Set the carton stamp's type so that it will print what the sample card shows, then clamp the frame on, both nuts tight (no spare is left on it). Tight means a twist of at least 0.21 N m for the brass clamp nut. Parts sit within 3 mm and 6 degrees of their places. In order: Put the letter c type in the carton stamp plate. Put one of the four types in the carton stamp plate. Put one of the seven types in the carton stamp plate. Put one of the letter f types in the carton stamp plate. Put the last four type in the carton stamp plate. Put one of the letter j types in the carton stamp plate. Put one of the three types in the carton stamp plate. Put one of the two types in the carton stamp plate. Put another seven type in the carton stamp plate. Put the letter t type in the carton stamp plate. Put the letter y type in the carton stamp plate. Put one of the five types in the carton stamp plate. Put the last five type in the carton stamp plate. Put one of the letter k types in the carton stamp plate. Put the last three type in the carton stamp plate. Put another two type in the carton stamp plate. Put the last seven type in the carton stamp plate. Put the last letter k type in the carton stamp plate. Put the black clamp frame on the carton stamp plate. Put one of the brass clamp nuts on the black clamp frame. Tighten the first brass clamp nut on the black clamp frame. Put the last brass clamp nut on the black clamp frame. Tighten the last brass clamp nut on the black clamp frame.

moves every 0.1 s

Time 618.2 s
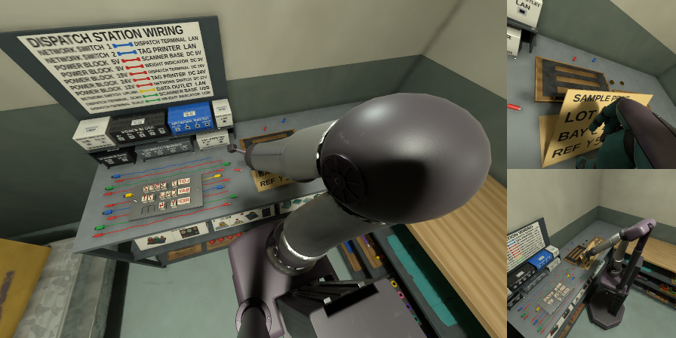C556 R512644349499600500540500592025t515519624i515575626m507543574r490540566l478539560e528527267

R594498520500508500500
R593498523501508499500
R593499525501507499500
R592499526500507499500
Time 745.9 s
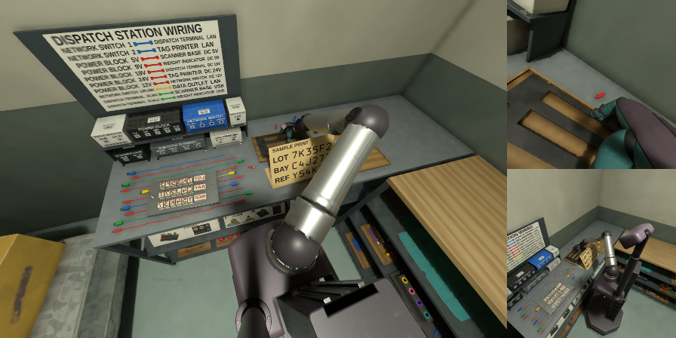C556 R548679425489599499476499597096t515488623i521601626m504606626r487606622l472600605e573573331

hold
hold
hold
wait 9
R500507500t499505502i500499500m500495500r500495500l500497502
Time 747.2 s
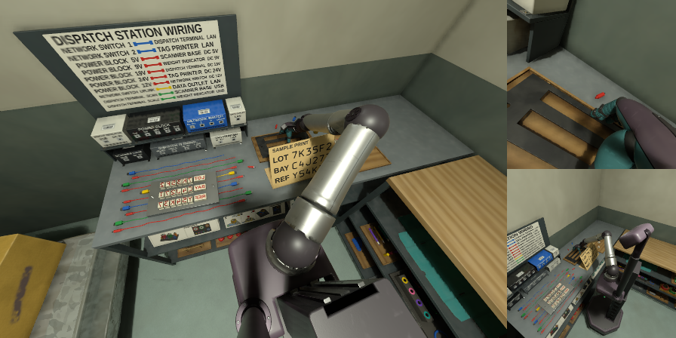C556 R548679425489599499476499597096t516487623i521601626m504606625r487607621l472604602e573573331

R501515502
R501520502t500506501i500503499m500500501r500496500
R500519502t500509502i500503499m500501500
R500516500t500502501i500505499m500499500
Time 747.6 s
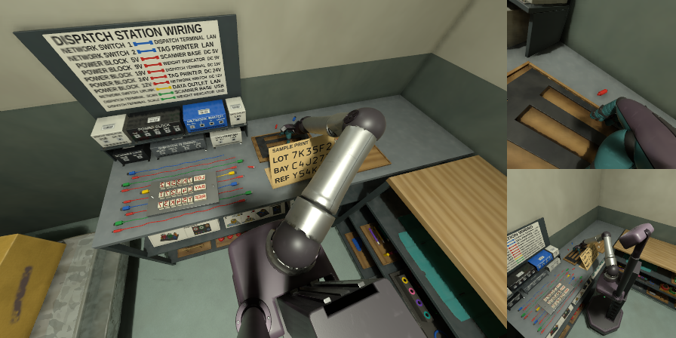C556 R548683426489599498476499597092t515494625i521598627m504604626r487602621l472601604e574577333

R499512500t500506502i500501500m500495500
Rt500512502i500497501m500494500r500496500l500497502
Rt500515502i500495501m500495500
hold
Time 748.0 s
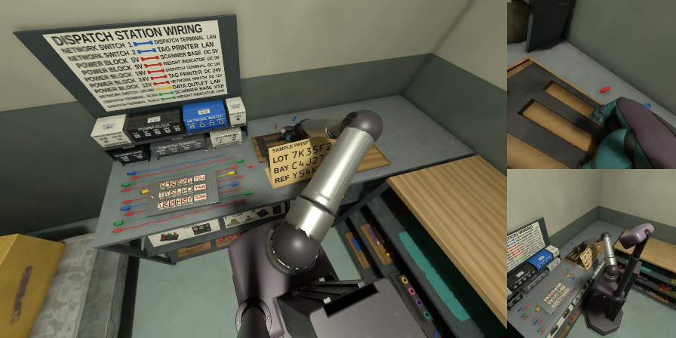C556 R548687426489599499476499597083t515501626i521597627m504600625r488599621l472599605e574579334

Rt500503500i500501500m500498500r500498500l501498501
Rt500499499i500502499r500498500
Rt500497499i500503499m500500501
Rt500499499i500502499
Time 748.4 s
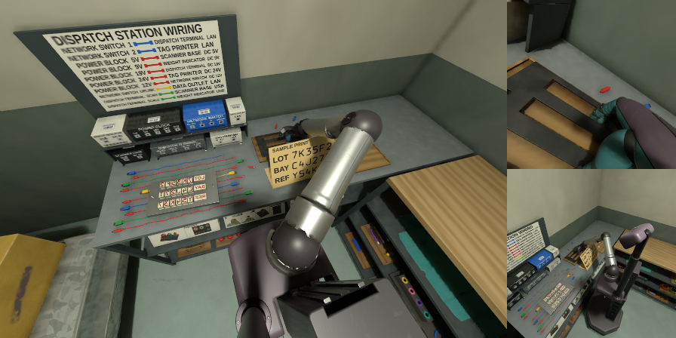C556 R548687426490599499476499597080t515502626i521597627m504597625r488596621l472597606e574579334

R500502498t500511500i500495501m500496500r500498500l500498501
Rt501523500i500488502m500493500
R500503498t501525499i500486501m500492500r500498500
Rt501525498i500488500m500493500r500497500l500498501
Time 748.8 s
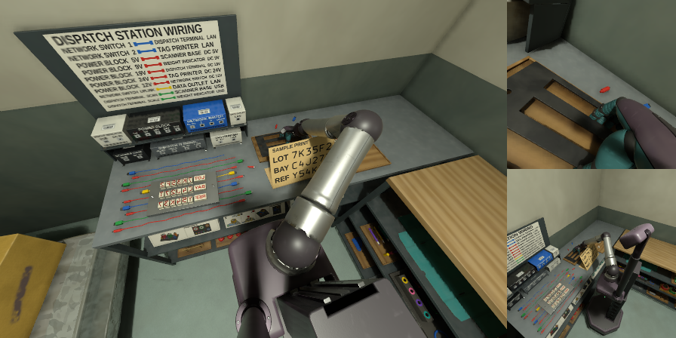C556 R549687426490599499476499597073t515506626i521594627m504594625r488595621l472595607e574579334

hold
Ri499488501m500493500r500495501
Rt501525498i499487501m500492500l500499501
Rt501525497
R500503498500500501500
hold
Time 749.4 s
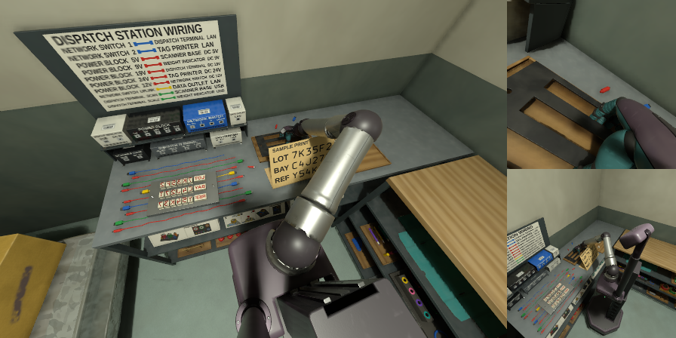C556 R549687426490599499475499597073t515506625i521593627m504594625r488593622l472592608e574579334

R500501497t501527497i500486500m500491500r500497500l500499501
R500498497
R500494497
R500490498i500485500m500490500l500499500
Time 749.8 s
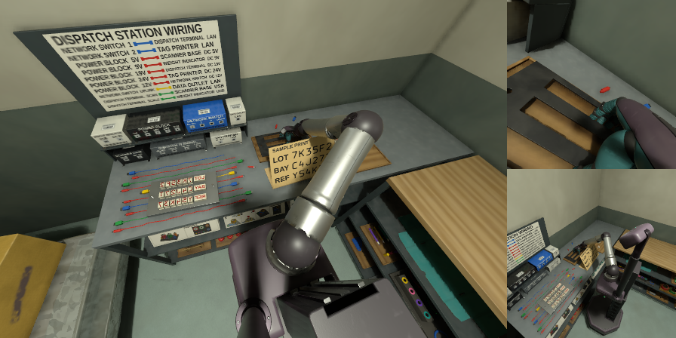C556 R549687426489599499475499597072t516506625i521593626m504594625r487594622l473590609e574579334

R500486498
R500483499
R500486499
R500490499
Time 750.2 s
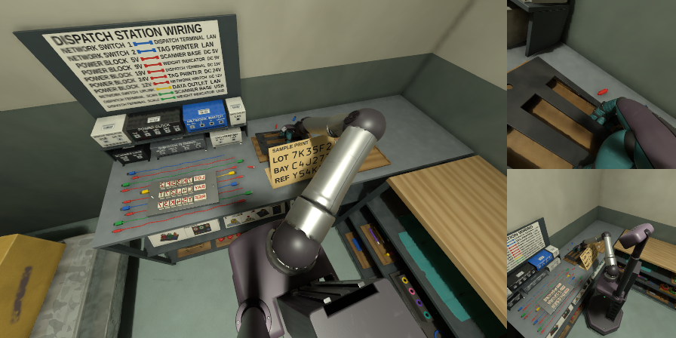C556 R549683425489599499476499597072t516506625i521593626m504593625r487594622l473587610e574577332

hold
hold
Rt499527497r501496500
hold
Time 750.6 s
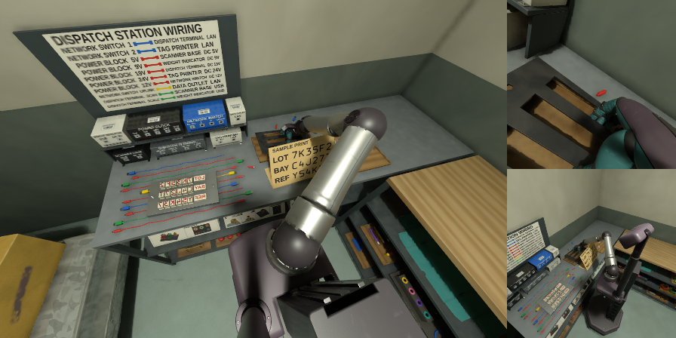C556 R549682426489599498476499597072t516506625i521593626m504593625r488594622l473587610e574576332

R499496499
R499490499
R497483498
R488474495
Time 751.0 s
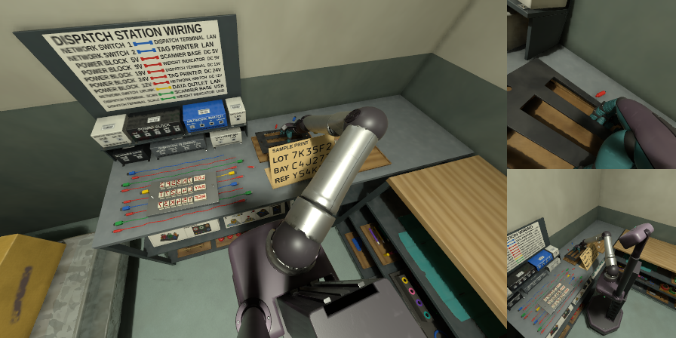C556 R549681426489599498476499597072t515506625i521593626m504593625r488594622l473587610e574575331

R477467491
R461468486500500499500
R447474480
R436484475
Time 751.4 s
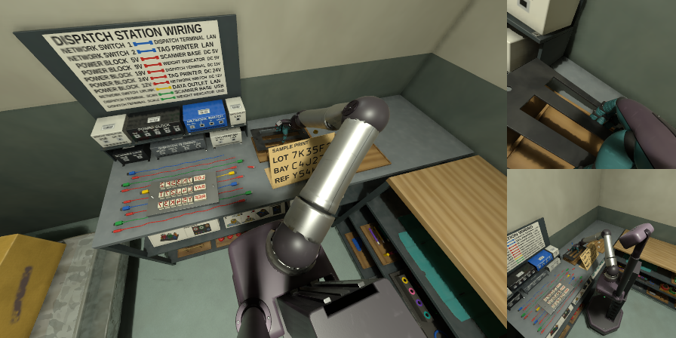C556 R539672423489599499476499597072t515506625i521593626m504593625r488594622l473587610e567565330

R431492472501500499500
R429496469
R428497467500501499500
R427497464500501499500
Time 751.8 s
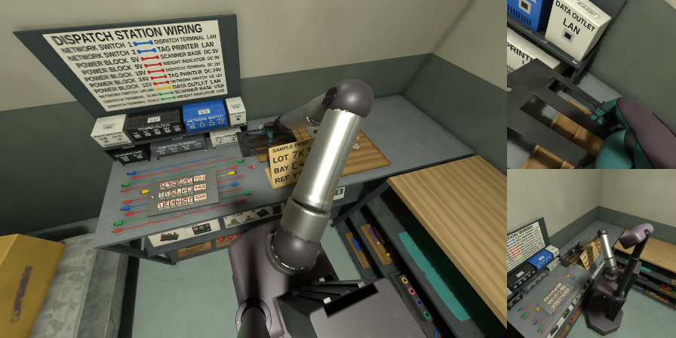C556 R518670414490600499476498597072t515506625i521593626m504593625r488594622l473587610e551556330

R427497463
R427497462500500498500
R428498462
R428498460
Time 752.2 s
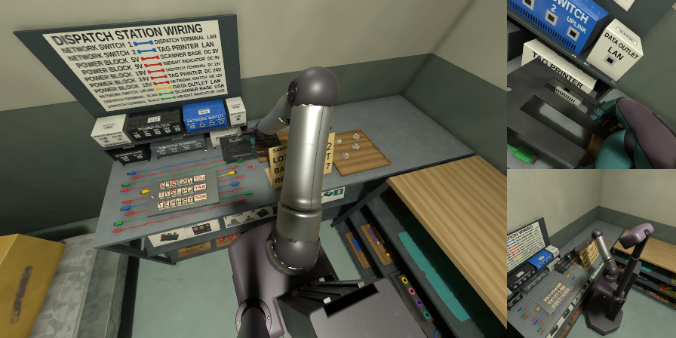C556 R496670404492600499476499597072t515506625i521593626m504593625r488594622l473587610e529549328

R429499458501501499500t501527497i499484500r500496500
R431498456
R433498454
R433497454500500499500
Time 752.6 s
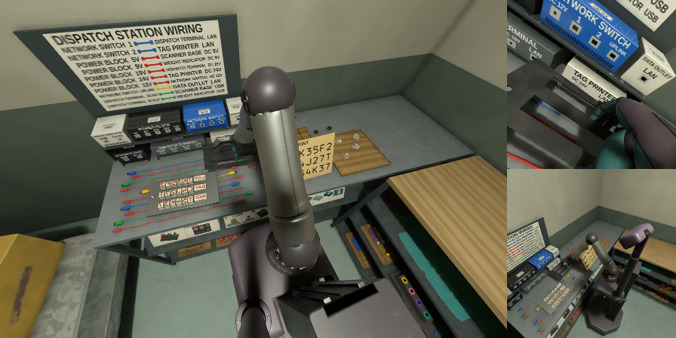C556 R474670391492600499477499597072t515506625i521592626m504593625r488593621l473587610e505546319

R434497454500500499500
R435497453500500498500
R437496452
R438496449501500499500
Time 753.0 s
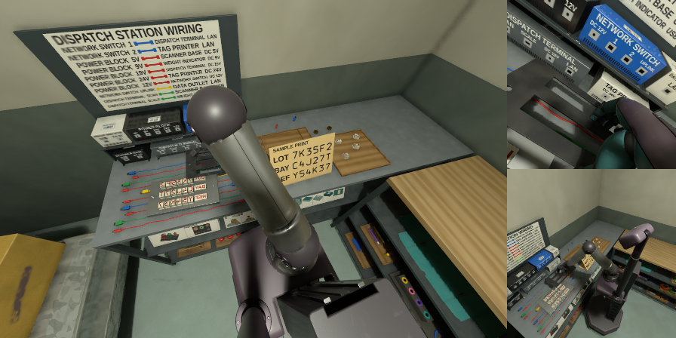C556 R457670379494600499478499597072t515506625i521592626m504593625r488593621l473587610e483547303

R439496448501500499500
R439499446
R438500445501500499500
R440500444e456541408
